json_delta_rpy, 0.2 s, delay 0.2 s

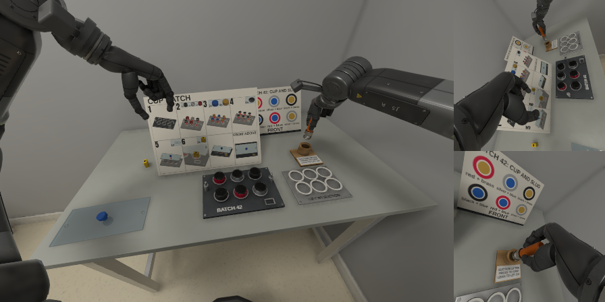R 711 -116 156, 5 -2 -100, 100 -5 5, 13, tips 15 31 124, 24 59 125, 6 60 125, -10 43 56, -22 42 51. L 439 301 301, 0 -1 -100, -82 57 0, 28, tips 15 -17 124, 15 -77 126, 6 -43 74, -10 -40 66, -21 -39 60. Base. Camera 158 28 460, 72 25 -65, 29 -96 -4

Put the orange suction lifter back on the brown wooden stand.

{"right": {"position": {"x": 0.8, "y": -1.0, "z": -4.4}, "rotation": {"roll": -0.2, "pitch": 0.1, "yaw": -0.4}, "grip": 0.00}}
